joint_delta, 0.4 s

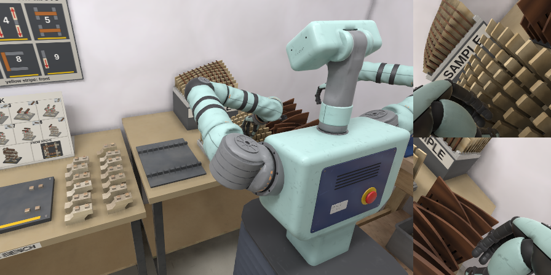R joints 78 115 -68 120 106 -59 48, 448 -419 209, 0 0 -100, 100 0 0, 14, tips 12 26 104, 17 52 105, 3 52 105. L joints 108 22 -90 102 91 -105 145, 465 -71 104, 7 4 -100, -99 -9 -7, 12, tips 13 -27 105, 18 -51 105, 3 -52 105. Torso joints 229. Base. Camera -317 493 658, 77 -36 -52, -40 -91 4

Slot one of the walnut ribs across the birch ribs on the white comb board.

R500500500500500500500499t500500500i500500500 L523521513515530492494501t500500500i500500500m500500500 B500500500
